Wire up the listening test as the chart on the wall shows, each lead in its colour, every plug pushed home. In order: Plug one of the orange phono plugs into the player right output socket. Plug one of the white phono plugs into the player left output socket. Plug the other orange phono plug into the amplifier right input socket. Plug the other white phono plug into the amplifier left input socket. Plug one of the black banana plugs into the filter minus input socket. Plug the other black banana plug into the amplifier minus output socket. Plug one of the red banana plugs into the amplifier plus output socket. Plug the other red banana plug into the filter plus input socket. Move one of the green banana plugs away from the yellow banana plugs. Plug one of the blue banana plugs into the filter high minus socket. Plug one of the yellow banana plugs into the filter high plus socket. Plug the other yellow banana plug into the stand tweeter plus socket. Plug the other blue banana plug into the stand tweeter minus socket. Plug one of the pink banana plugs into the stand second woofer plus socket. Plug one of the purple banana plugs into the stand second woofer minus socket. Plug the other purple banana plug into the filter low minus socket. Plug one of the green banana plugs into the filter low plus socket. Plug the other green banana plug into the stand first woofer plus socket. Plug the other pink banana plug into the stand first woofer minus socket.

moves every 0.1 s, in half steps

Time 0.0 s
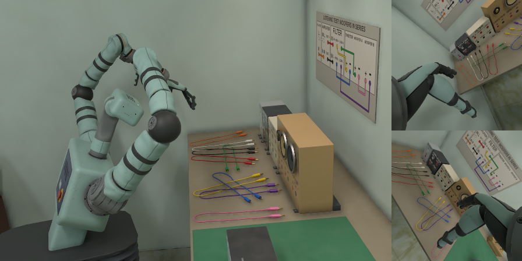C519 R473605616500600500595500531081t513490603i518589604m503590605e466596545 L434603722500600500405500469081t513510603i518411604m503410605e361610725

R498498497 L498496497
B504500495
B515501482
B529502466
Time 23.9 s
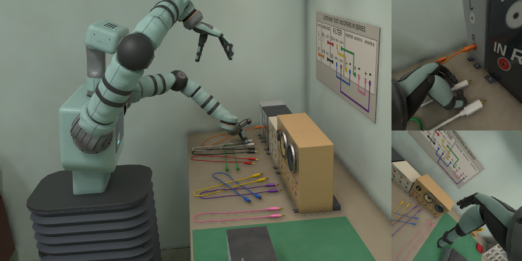C519 R506560593500600500600500503081t513490603i518589604m503590605e455540526 L542690743550587504508500400011t515477590i514444591m505463562e466604723

hold
Lt500495500i500505500
hold
hold
Li501505500
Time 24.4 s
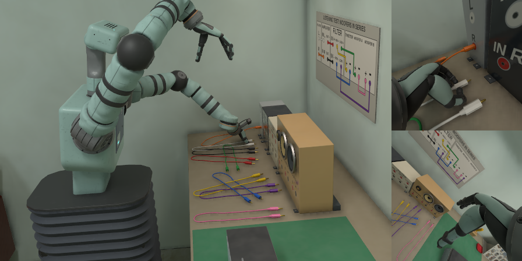C519 R506560593500600500600500503081t513490603i518589604m503590605e455540526 L542690743550587504508500400005t515473590i515448591m505463562e466604723

Li501505500
Lt500499500
Lt500500499i500501499
Lt500495497i500505496m500500498
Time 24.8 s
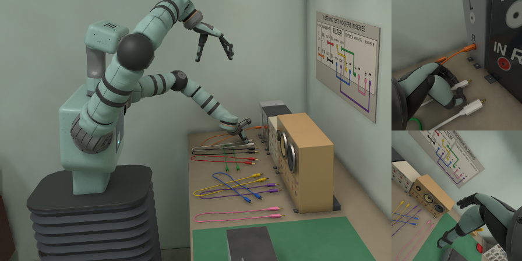C519 R506560593500600500600500503081t513490603i518589604m503590605e455540526 L542690743550587504508500400004t515473590i515451591m505463562e466604723

Lt501491495i502509494m500500497
Lt500494497i501506497
Lt500496499i500504499m500500497
Li500504499m500500497
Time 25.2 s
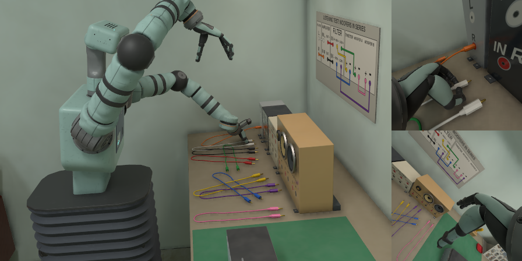C519 R506560593500600500600500503081t513490603i518589604m503590605e455540526 L542691743550587504508500400002t515472589i515452591m506463559e466604723

hold
Lm500500497
L499490498
L497476500
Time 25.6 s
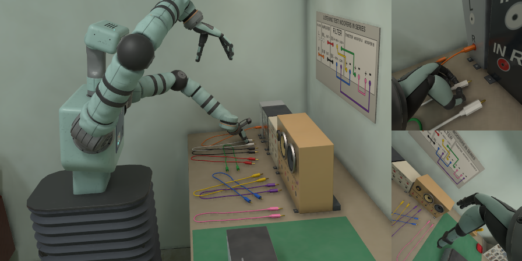C519 R506560593500600500600500503081t513490603i518589604m503590605e455540526 L542689743550587504508500400002t515472590i516452591m506463555e466604723

L497454505t501494498i501505498m500500498
L499432511502502499500
L500420526
L502414544500504500500t501495498m500499499
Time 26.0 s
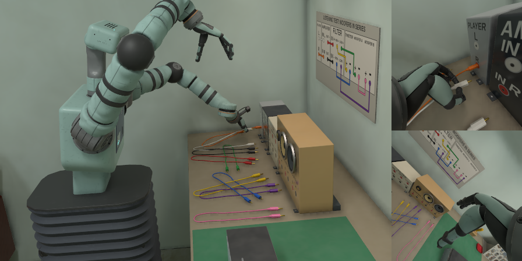C519 R506560593500600500600500503081t513490603i518589604m503590605e455540526 L542675747550586504506500400002t515472590i516452592m506463554e462595727

L509422551498506501500m500499499
L518440549i500506497
L527460537500502500500
L529484518502502499500
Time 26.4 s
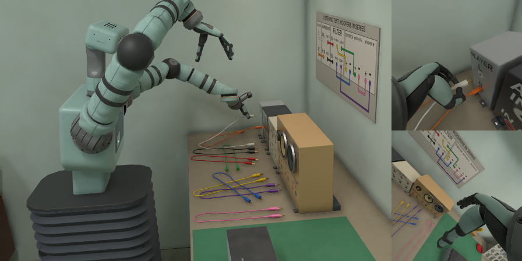C519 R506560593500600500600500503081t513490603i518589604m503590605e455540526 L547664757550587501503500400003t515472590i515452591m506462553e459591729

L521496504t501494498i501507497
Lt501492497i501508496
Lt501495498i501505497
hold
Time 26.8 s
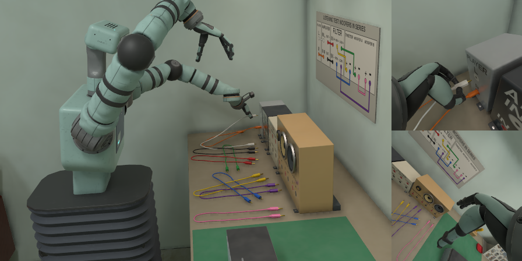C519 R506560593500600500600500503081t513490603i518589604m503590605e455540526 L549664757550587502503500400003t515472590i515452591m506462553e461593727

hold
L499496498
L503496498
L507496499
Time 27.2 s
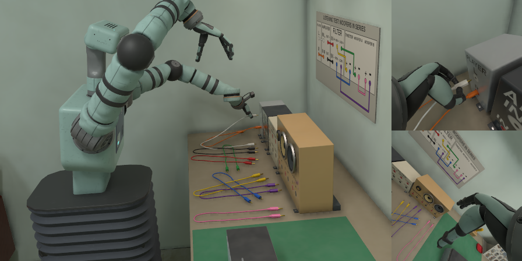C519 R506560593500600500600500503081t513490603i518589604m503590605e455540526 L550664758550587502503500400003t515472590i515452591m506462553e462593727

L508496501
L507496499
L506496498
L506496498
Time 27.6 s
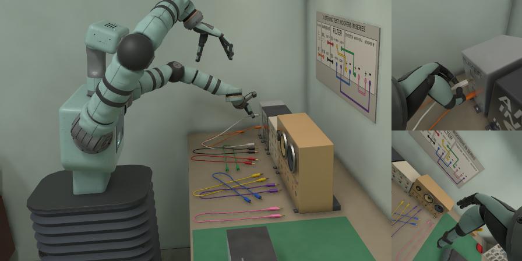C519 R506560593500600500600500503081t513490603i518589604m503590605e455540526 L552665758550587502503500400003t515472590i515452591m506462553e463595725

L505496496
L503494498
L506494498
L509496498t501494498i501506498
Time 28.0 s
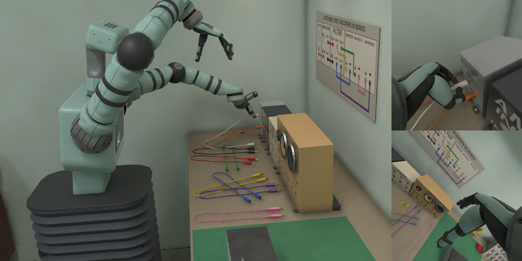C519 R505559593500600500600500503081t513490603i518589604m503590605e455540526 L553664758550587502503500400003t514472590i515452591m506462553e464596724

L508496497t501493497i501507497
L505496496t502492497i501508496
Lt503491496i502509495
Lt503490495i502510494
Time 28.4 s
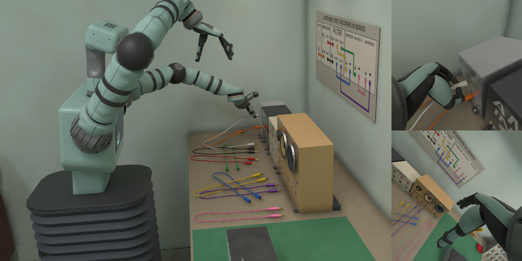C519 R505560593500600500600500503081t513490603i518589604m503590605e456540526 L554664758550587502503500400002t514472590i515452591m506462553e465596724

Lt503488495i502511494
hold
hold
Li500512493
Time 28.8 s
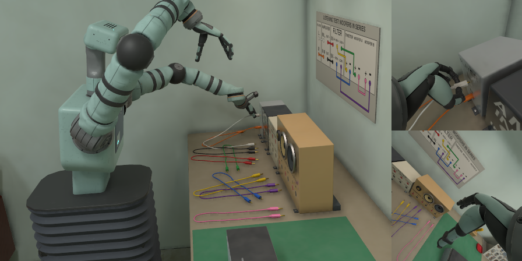C519 R505560593500600500600500503081t513490603i518589604m503590605e456540526 L554665758550587502503500400002t514471590i519452592m506462553e465596724

hold
Lt504485492i500516490
L502496493501494494500t505481488i503518487
L502496493500488490500
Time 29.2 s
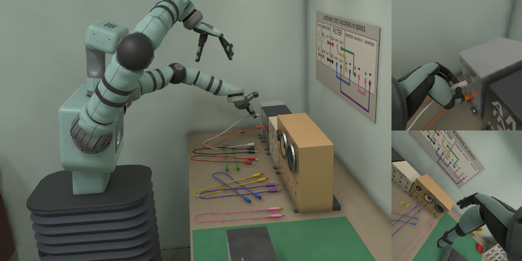C519 R505560593500600500600500503081t513490603i518589604m503590605e455540526 L554664758552585504507500400001t514471590i516452591m506462553e465596724

L503496495500488490500t505480488i504519487
L505498493501490492500
L509498493502494496500
L512496493
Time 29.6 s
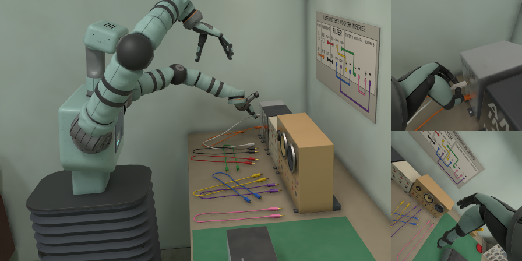C519 R505559593500600500600500503081t513490603i518589604m503590605e456540526 L555665758556583507513500401001t513471590i515453591m506462553e466597723

L513496495
L516496495500500500500
L518498494
L515496493
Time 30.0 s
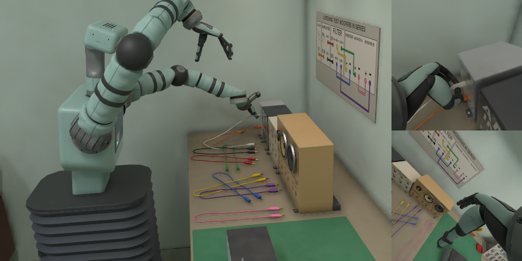C519 R505559593500600500600500503081t513490603i518589604m503590605e456540526 L556664758556583508514500401001t512470589i515452591m506462553e468598721

Lt505481488
hold
hold
hold
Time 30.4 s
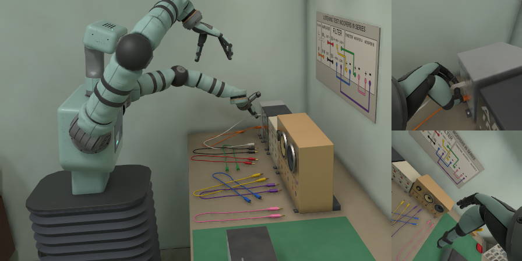C519 R505559593500600500600500503081t513490603i518589604m503590605e456540527 L556664758556582508514500401000t511470589i515452591m506462553e468599721

L505496496t504488494i503513493
L498496497t501498499i501503499
L496496498t500501500i500499500
R498498494 L498494497t500502500i500499500
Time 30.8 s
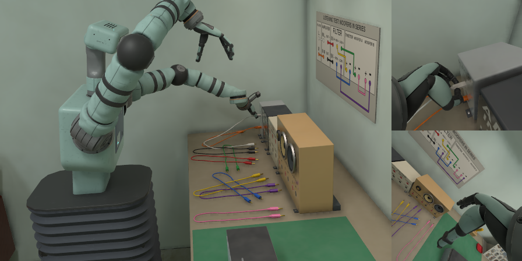C519 R506560593500600500600500502081t513490603i518589604m503590605e456540526 L556664758556582507513500401003t511472589i515451592m506462553e467598722

R500500484504502502500 L495484497t500502500i500498500
R503504472505504503500 L488472497t500503500
R509512453509506505500 L468462505t501506501i499493499m500501503
R513514439513508507500 L451462515500502503500t502504501i499494500m500500505
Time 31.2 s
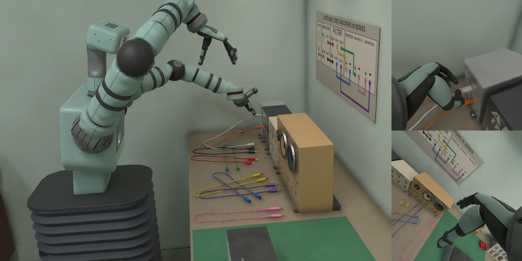C519 R508562586496600506600504499081t513490603i518589604m503590605e455543521 L552659759556583507513500401009t511476590i515447591m506463554e464593725

R511512449511508507500 L438486528498502504500t503503501m500500505
R507508467505504503500 L430516540499502506500m500500505e459486529
R503502485503502500500 L430536544499502506500m500501504e463500527
L435544543499502506500t501500500m500501504e468512525
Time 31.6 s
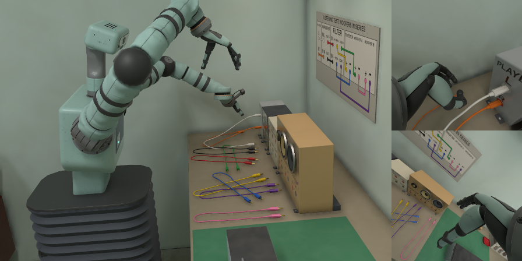C519 R510564580494599510600506496081t513490603i518589604m503590605e455547515 L539662766553584506511500401012t514477590i514444592m506463560e454589732

L439552542499502506500
L444556536499502506500
L457554526
L468550517500500503500
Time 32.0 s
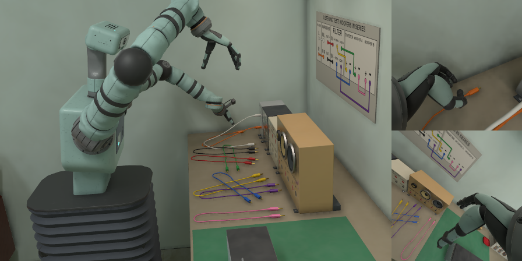C519 R510564580495599510600506496081t513490603i518589604m503590605e455547515 L527677775550586505510500400011t514477590i514444592m506464562e449594736

L482538509
L491524502
L496512498
hold
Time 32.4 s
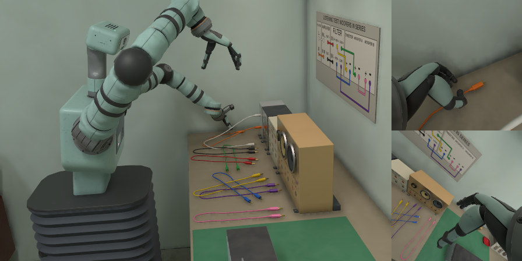C519 R510564580494599510600506496081t513490603i518589604m503590605e455547515 L525683776550587505510500400011t514477590i514444592m506464562e450598736

hold
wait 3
R496496495
hold
hold
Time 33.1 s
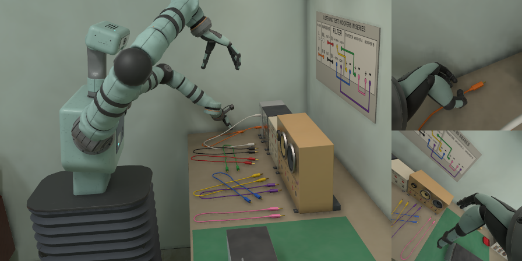C519 R510564580494599510600506496081t513490603i518589604m503590605e454547515 L525682776550587505510500400011t514477590i514444592m506464562e450598736

hold
L509500498
L522506498
L531512501
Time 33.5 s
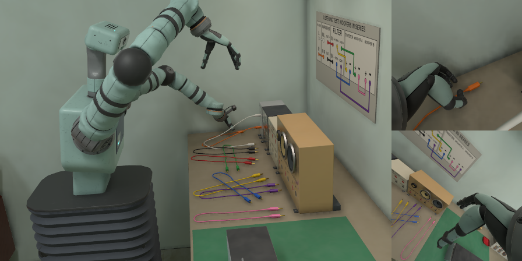C519 R509564580495599510600506496081t513490603i518589604m503590605e454547515 L529684776549587505510500400011t514477590i514444592m506464562e452600735

L537516502
L528520501
L517520499
L507514499
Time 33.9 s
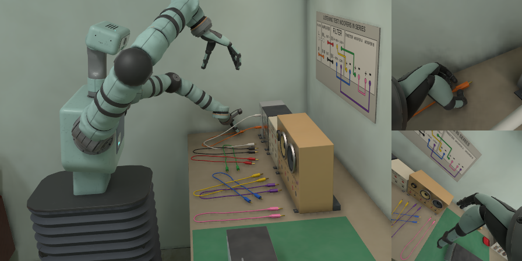C519 R510564580494599510600506496081t513490603i518589604m503590605e454547515 L535689777549587505510500400011t514477590i514444592m506464562e458607730

L500508497
L498502497
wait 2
L499498498t500498500i500503500
Lt500495500i500505500
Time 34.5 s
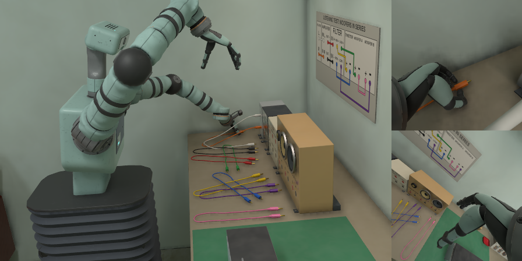C519 R509564579495599510600506496081t513490603i518589604m503590605e454547515 L535690777550587505510500400011t514477590i514444592m506464562e459609729

hold
Li500505500
Li501505500
Li501505500
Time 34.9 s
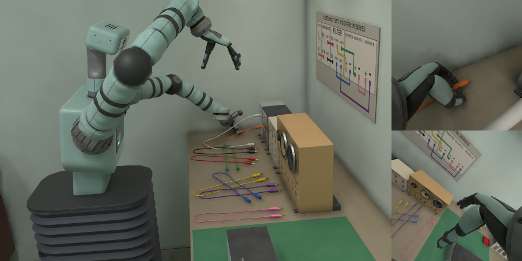C519 R510564579494599510600506496081t513490603i518589604m503590605e454547515 L535690777550587505510500400004t515473590i515450592m506464562e459609729

Lt500503500i500501500
Lt500498498i500503497m500500499
Lt501493496i501507495m500500497
Lt501489495i502510494
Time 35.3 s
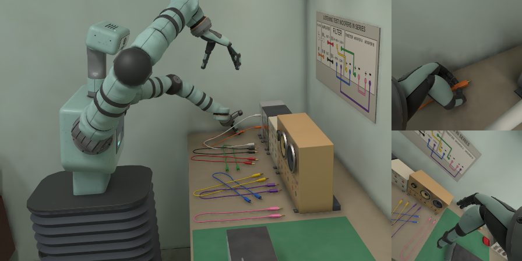C519 R510564580494599510600506496081t513490603i518589604m503590605e454547515 L535691777549587505510500400003t515473589i516452590m506464561e459609729

Lt501492497i501507497m500500497
Lt501495499i501505499m500500497
Lt500496499i500503499
Lm500500497
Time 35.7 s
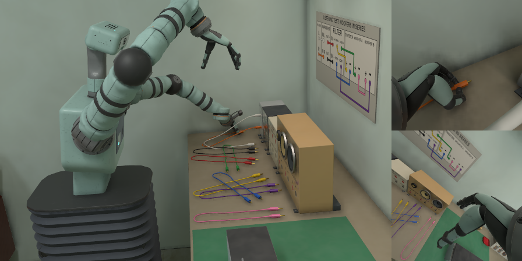C519 R510564580494599510600506496081t513490603i518589604m503590605e454547515 L535691777550587505510500400002t515472589i516452591m506464558e459609729

L498494497i501504498
L498482497m500500497
L498464494499500498500
L497442490499504498500
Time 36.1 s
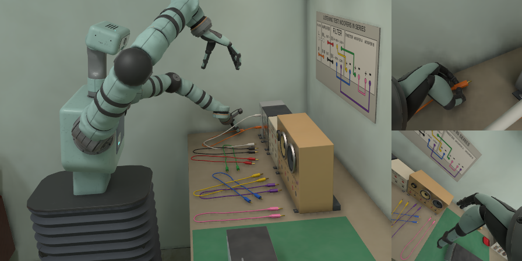C519 R510564580494599510600506496081t513490603i518589604m503590605e454547515 L535687776550587505510500400002t514472590i516452591m506463554e458606730

L498422478500506500500t501495498i501505498m500499499
L499410463498508501500t501493498i501506498m500499499
L501410449500510503500t501492497i501508497
L504420431500510503500t501491496i501509495e486440501
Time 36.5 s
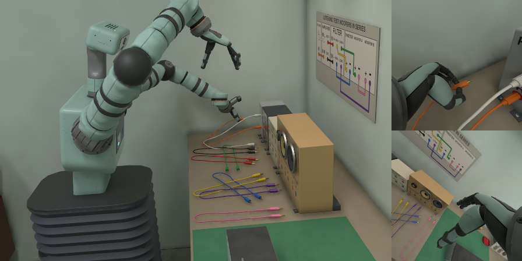C519 R509564580494599510600506496081t513490603i518589604m503590605e454547515 L535669769550587502504500400002t515472590i516452592m506463553e452592734

L507438415500508503500t501490495i501510494
L513470406500506503500t502489495i502511494
R498498497 L519502401t502488494i502511494
L527534411496500501500
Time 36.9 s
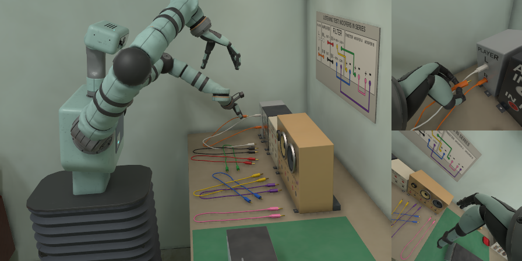C519 R509564579494599510600506496081t513490603i518589604m503590605e454547515 L538663749549587500500500400002t515472590i516453592m506463553e454586731

L530556425492496499500t501492496i501507496
L535560447489496499500t501495498i499505498m500499499
L534554469490496497500t501493497i499506497
L528538483495498497500t501492496i501507496
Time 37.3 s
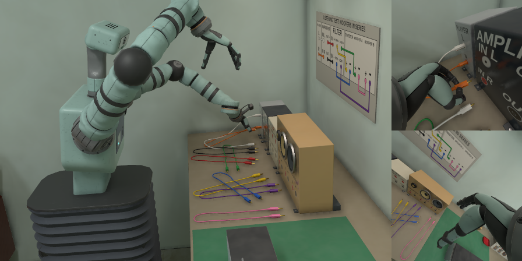C519 R510564579494599510600506496081t513490603i518589604m503590605e454547515 L546676737549587495503493400003t515472590i515453592m506462552e465595724

L522520493498500497500t502491496i502508495
L510506497499500498500t502490495i502509494
Li501508495
Lt501495498i500504498
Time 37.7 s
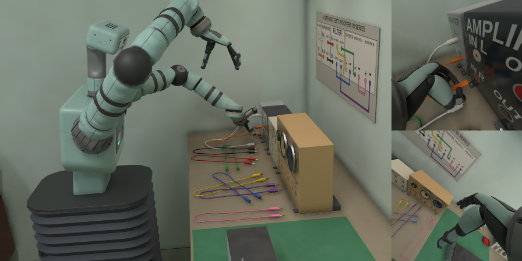C519 R509564579495599510600506496081t513490603i518589604m503590605e454547515 L550679736550586494503491400003t515472590i515453591m506462552e467598722

hold
L499496498
L506496501
L511498501
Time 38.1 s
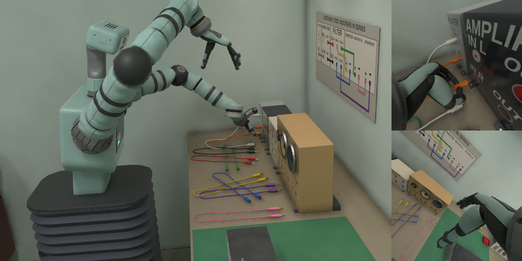C519 R509564579494599510600506496081t513490603i518589604m503590605e454547515 L550679736550586494503491400003t515472590i515452592m506462552e467598722

L510498500
L507496499
L504494499
L504494499
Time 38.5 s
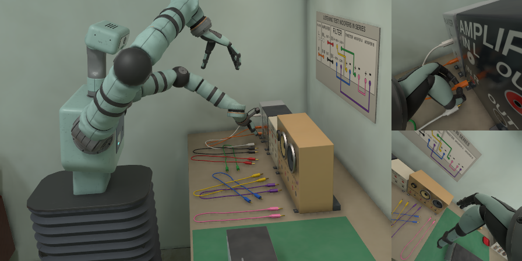C519 R510564579494599510600506496081t513490603i518589604m503590605e454547515 L552680736550586494503491400003t515472590i515452592m506462552e469600720

L504496499
L504496499
L507496499
L509496498t501494497i501506497
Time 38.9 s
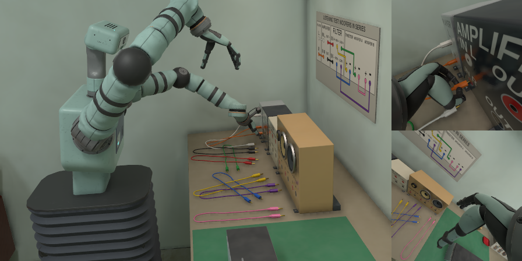C519 R509563579495599510600506496081t513490603i518589604m503590605e454547515 L554680737550586494503491400003t515472590i515452592m506462552e470601719

Lt501493497i501507496
Lt502492496i502508495
Lt502491496i502509495
Lt502489495i502510495
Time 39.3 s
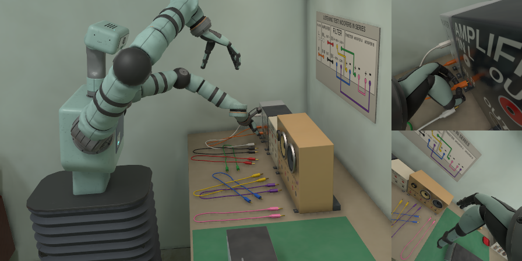C519 R509564579495599510600506496081t513490603i518589604m503590605e454547515 L554680737550586494503491400003t514472590i516453591m506462552e470601719

L503496498t503486493i502513492m500501501
L502496496499494493500t504481489i503517488
L503496495500488487500i503518487
L508498494501492492500t504480488i504519487
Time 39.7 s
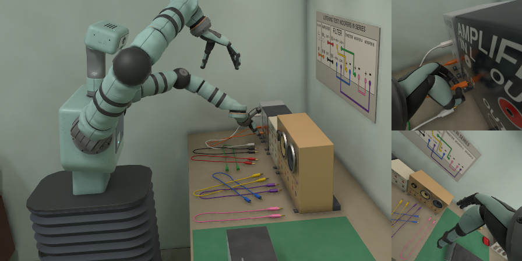C519 R509563579495599510600506496081t513490603i518589604m503590605e454547515 L555679737555584496507491401002t513472590i516453591m506463553e470601719

L511498494t505480488
L515496496
L516496495
L516496495
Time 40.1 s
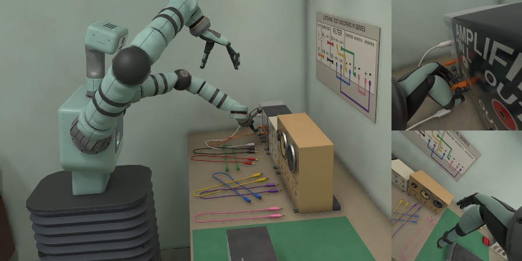C519 R509563580495599510600506496081t513490603i518589604m503590605e454547515 L556680736556583497508491401001t513471590i515452592m506463553e471603717

L515496496
L515496496
hold
hold
